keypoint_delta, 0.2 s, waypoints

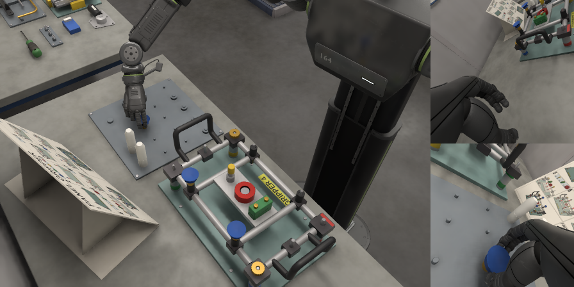R -212 908 875, 0 100 0, 11 0 -99, 32, tips 13 16 105, 20 61 106, 6 60 106, -8 34 55, -18 32 50. L 458 708 186, 0 100 0, 100 0 -9, 32, tips 12 -17 104, 20 -61 106, 5 -62 105, -8 -34 55, -18 -33 50. Base. Camera 943, 1 76 65, 100 -1 0

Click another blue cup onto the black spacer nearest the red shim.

R502473499501500484498500515t500506499i500499499m500498499r500500498l501501499 L500500500 B500500500
